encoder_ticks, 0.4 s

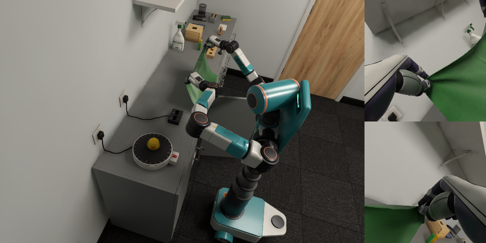R joints 15 65 31 84 52 -48 2, 526 -710 1125, 58 -27 -77, 70 -31 64, 0, tips 16 42 123, 23 52 120, 6 48 123, -8 29 64, -17 31 56. L joints 105 -1 -96 98 21 -63 91, 528 -285 1107, 53 -36 -77, -64 43 -64, 0, tips 18 -52 121, 22 -62 123, 5 -43 121, -12 -48 119, -28 -50 106. Torso joints 366. Camera 303 941 2086, 13 -66 -74, -95 -28 9
2214,2788,2406,3006,2638,1505,2072,0,16,42,123,23,52,120,6,48,123,-8,29,64,-17,31,56,3246,2033,958,3160,2291,1334,3088,0,18,-52,121,22,-62,123,5,-43,121,-12,-48,119,-28,-50,106,366

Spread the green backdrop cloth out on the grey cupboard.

2345,2752,2221,2925,2521,1584,2152,0,23,87,91,18,31,110,3,26,108,-8,29,63,-17,31,58,3160,2026,961,3041,2256,1428,3025,0,22,-88,92,19,-32,110,5,-35,116,-12,-48,119,-28,-50,106,366
